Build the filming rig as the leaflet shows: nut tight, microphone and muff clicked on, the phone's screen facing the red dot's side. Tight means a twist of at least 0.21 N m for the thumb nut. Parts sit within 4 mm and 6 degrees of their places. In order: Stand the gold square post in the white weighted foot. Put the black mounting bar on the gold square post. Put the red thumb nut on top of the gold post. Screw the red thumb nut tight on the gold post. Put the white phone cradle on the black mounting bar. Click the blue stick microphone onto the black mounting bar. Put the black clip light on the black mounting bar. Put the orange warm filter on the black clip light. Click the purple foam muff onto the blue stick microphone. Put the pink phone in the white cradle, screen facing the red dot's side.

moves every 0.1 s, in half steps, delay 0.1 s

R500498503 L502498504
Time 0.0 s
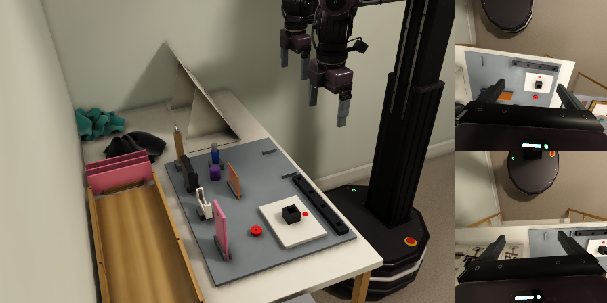C534 R545632555500600500540500408110e597602625 L553623468500600500540500408110e622541450

B501502500
B505509499
R502500501 B511518498
B516526498
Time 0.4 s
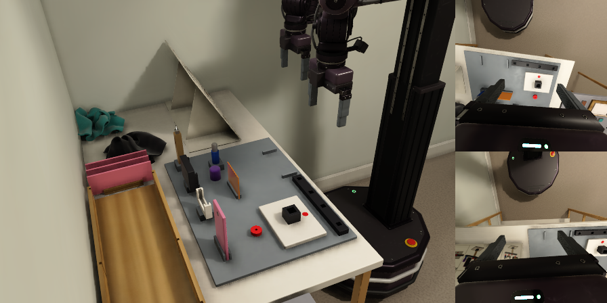C534 R545632553500600500540500408110e597602623 L553623467500600500539500408110e622541449

L500504490 B521534498
B525541497
B528546496
B530550496
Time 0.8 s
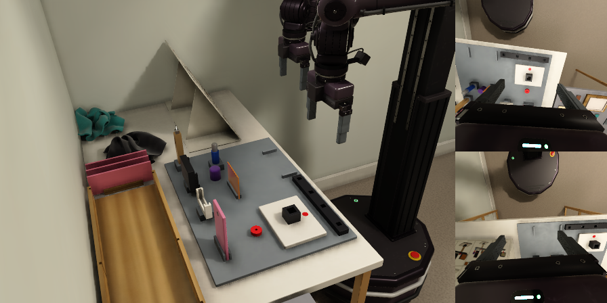C534 R541632534500600500539500408110e595602606 L549623448500600500539500408110e618541432

B532553496
B533554495
B533554495
B533554496
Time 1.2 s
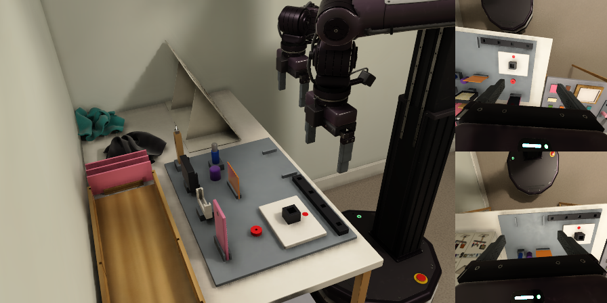C534 R537632508500600500537500407110e591602580 L543623421500600500537500407110e613541405

B531551496
B529547496
B525541497
B521535497
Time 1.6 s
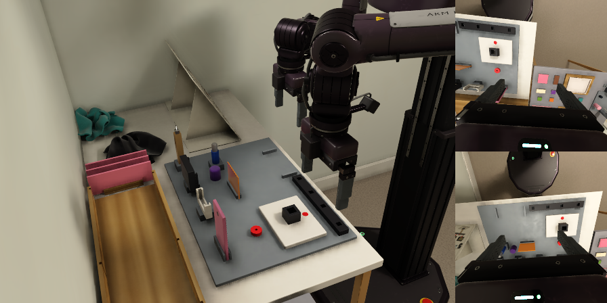C534 R533632483500600501536501407110e588602554 L538624396500600500536500407110e607541379

B516528498
B512519498
B507511499
hold
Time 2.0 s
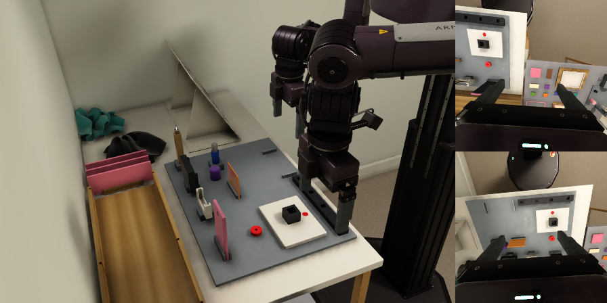C534 R530632471500600501536501407110e586602540 L535623384500600500536500407110e603541364

hold
hold
hold
hold
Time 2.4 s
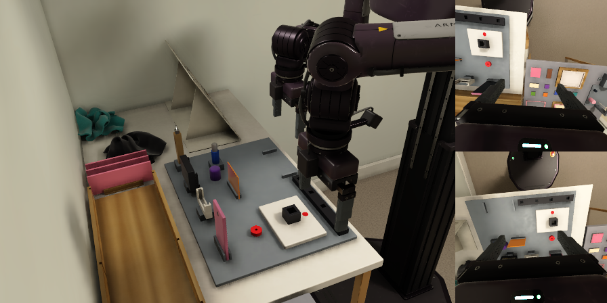C534 R530632472500600500536500407110e585602539 L535623385500600500535500407110e603541363

R485498507499500504460
R467494518496500509460
R447492528494500515460 L501496506
R432492535491500523500
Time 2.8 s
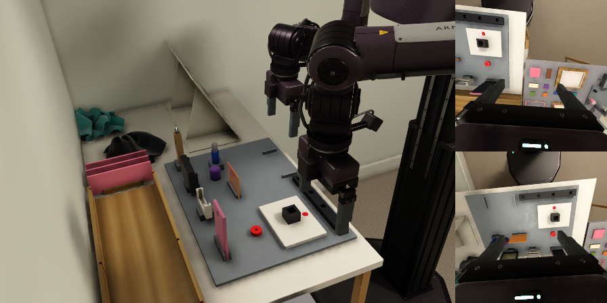C534 R525631473495600498536500407110e585602540 L535623384500600500536500407110e603541363

R420492535489500529500
R413492538488500531460
R410492538489500532460
R409494540488500533470
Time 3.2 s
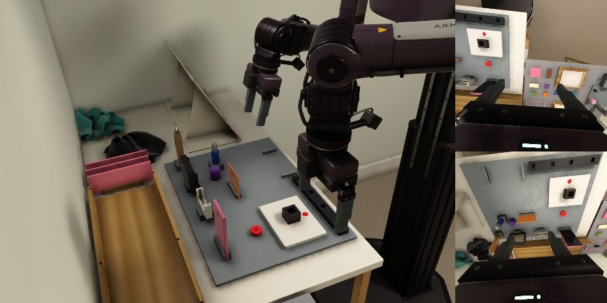C534 R506630481474596490535500406070e583602546 L535623384500600500536500407110e603541363

R408498544488500531500
R410500546490500527500
R410506546494500518500
R410510548
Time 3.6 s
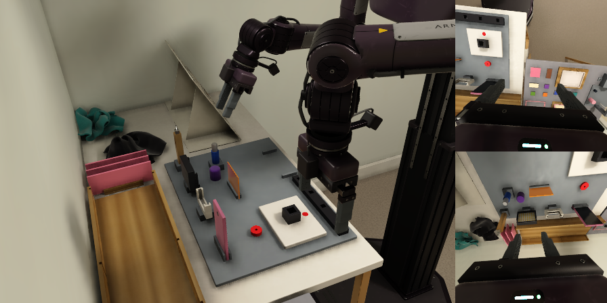C534 R486630490455588483536501407040e585601549 L535623384500600500536500407110e603541363

R411512547
R413514545
R415520545
R421528544
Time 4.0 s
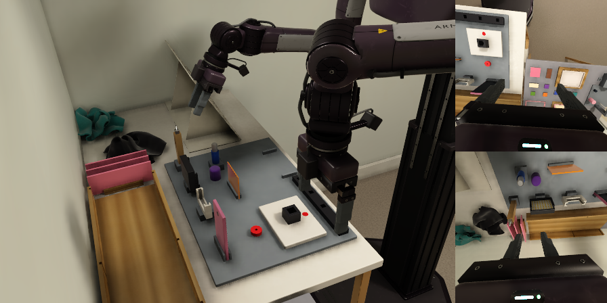C534 R465633500454587483536501407040e577602538 L534623384500600500536500407110e603541363

R432546542
R440560538
R458566527
R474564518
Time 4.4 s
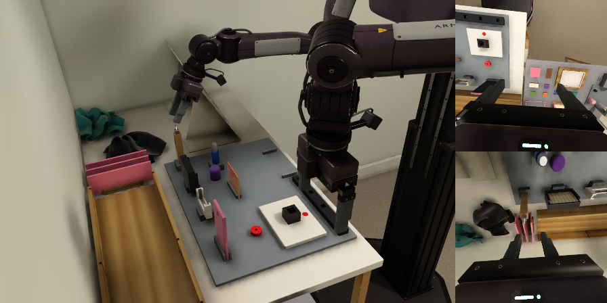C534 R450645508454587483536500407040e565600536 L535623384500600500536500407110e603541363

R490550510
R499530504
R502512501
hold
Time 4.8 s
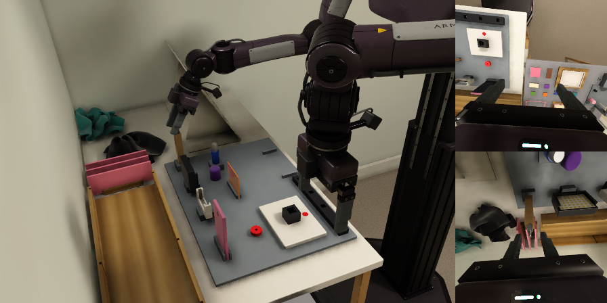C534 R448654510454587483536501407040e562598537 L535623384500600500536500407110e603541363

R502500501
hold
R502502501
R503514502497502500500
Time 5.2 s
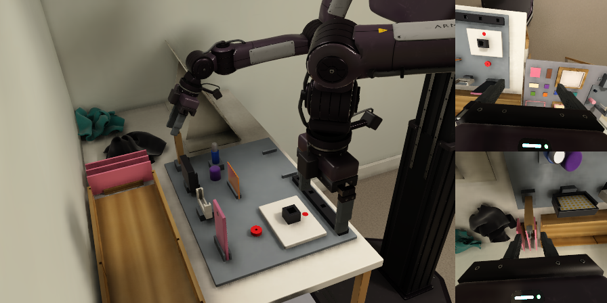C534 R448655510453587483536501407040e562598537 L535623384500600500536500407110e603541363

R505530504496502502500
R505544504499500502500
R503550502
R502542501
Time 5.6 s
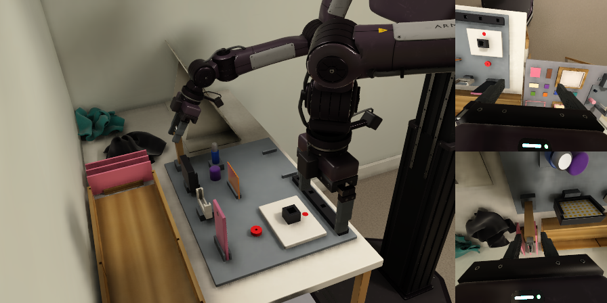C534 R448663510453586482535500406040e562598538 L535623384500600500536500407110e603541363

R502528501
R503514502
hold
hold
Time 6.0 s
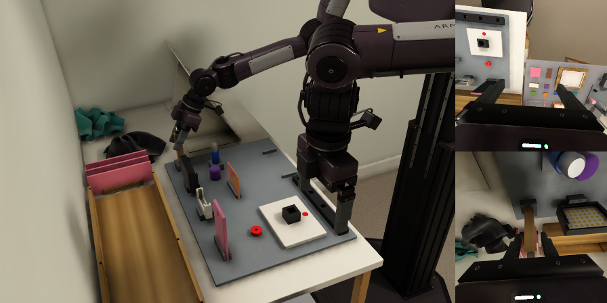C534 R448669510453586482535500406040e560598538 L534623384500600500536500407110e603541363

R502498501500500500460
R502498501
hold
hold
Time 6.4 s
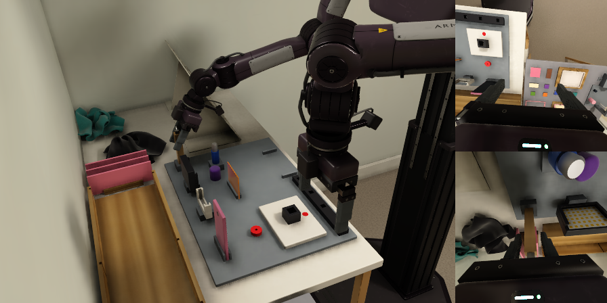C534 R448668510453586482535500406032e560598538 L535623384500600500536500407110e603541363

hold
hold
R503496502
R502480501
R501458498
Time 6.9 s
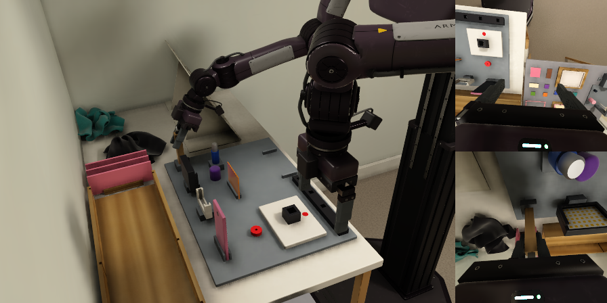C534 R448668510453586482535500406020e560598538 L535623384500600500536500407110e603541363

R507436498
R514422491
R528418478
R542422466
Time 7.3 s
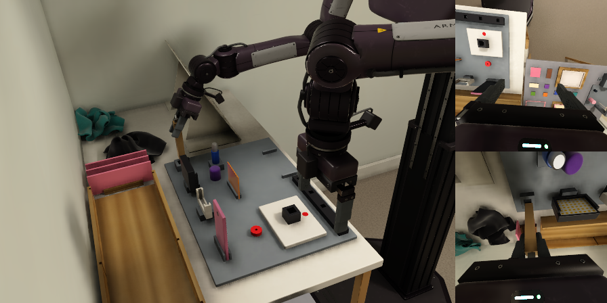C534 R449656509453586482535500406020e564599538 L534623384500600500536500407110e603541363

R557440452
R565456441
R572470436
R578480433
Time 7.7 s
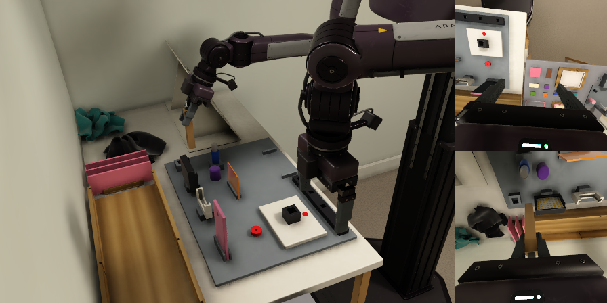C534 R461642499453586482535500406020e573601538 L535623384500600500536500407110e603541363

R583486434
R580490435
R579496436
R580500435
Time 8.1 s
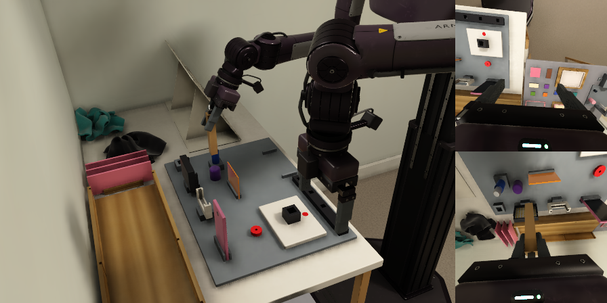C534 R479639484452586483535500406020e579602545 L535623384500600500536500407110e603541363

R577508435
R574510435
R576512437
R579512439
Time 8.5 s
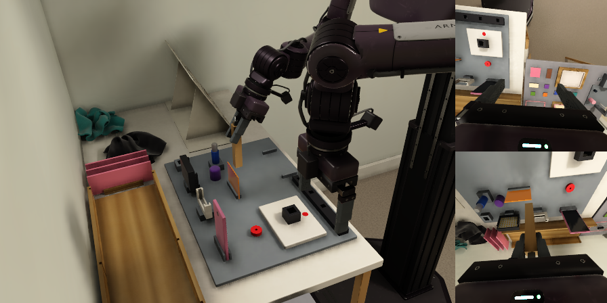C534 R494640470452586483535500406020e573600552 L535623384500600500536500407110e603541363

R579514436
R576518434
R576526437
R574532443
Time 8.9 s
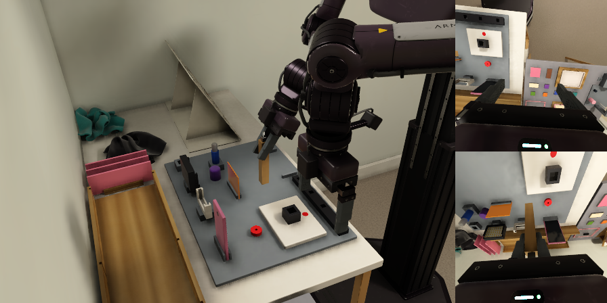C534 R512644454452586483535500406020e562598549 L535623384500600500536500407110e603541363

R563532454
R546530467
R526524484
R511518498
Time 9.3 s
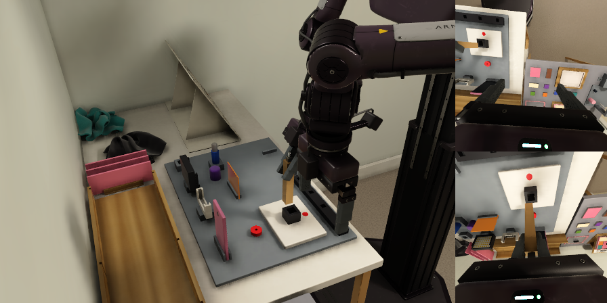C534 R525651444452586483535500406020e560598539 L535623384500600500536500407110e603541363

R505510504
R503506502
hold
R503498502
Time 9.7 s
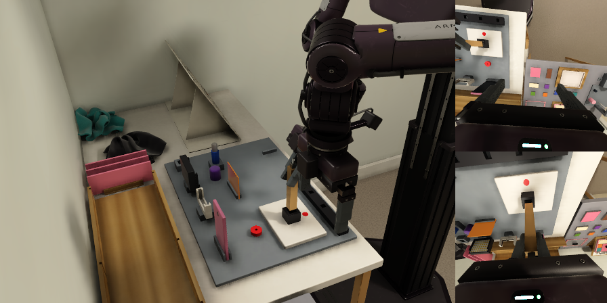C534 R527655442453586482535500406020e562598538 L535623384500600500536500407110e603541363

hold
hold
R500498503
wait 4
R502498504
R504496505
